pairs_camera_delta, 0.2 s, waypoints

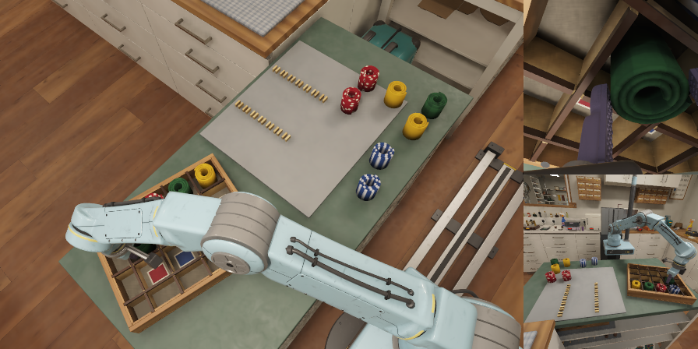R -299 183 875, 7 44 89, 22 -88 42, 52. Base. Camera 910, -7 -44 -89

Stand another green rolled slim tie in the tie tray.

position x=+0 y=+0 z=+0 rotation rx=+0.1 ry=+0.0 rz=-0.3 grip=+9 | base forward=+0 left=-1 turn_left=+0.0
